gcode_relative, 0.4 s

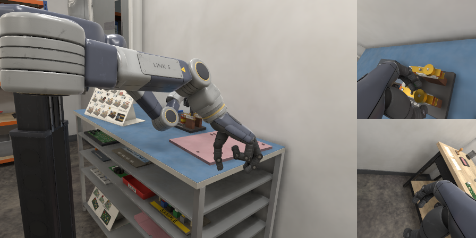R 493 -241 175, 0 0 -100, 100 0 0, 49, tips 15 14 125, 24 79 126, 6 78 125, -10 40 66, -21 40 60. L 415 584 113, 1 2 -100, -5 -100 -2, 34, tips 15 -22 124, 23 -71 125, 6 -72 125, -10 -41 65, -22 -39 58. Base. Camera 366 -798 428, -2 97 -25, 100 3 4

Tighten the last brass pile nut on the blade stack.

T1 G91 G1 X0.0 Y0.0 Z0.0 A0.0 B0.0 C0.0 S49.2
T2 G91 G1 X0.3 Y0.4 Z-0.5 A0.3 B0.3 C-0.3 S28.7
T2 M100 (thumb) -0.1 -5.1 0.0
T2 M100 (index) 0.0 4.9 0.0
T2 M100 (middle) 0.0 4.9 0.0
T2 M100 (ring) 0.1 1.1 0.4
T2 M100 (little) 0.6 0.1 1.5
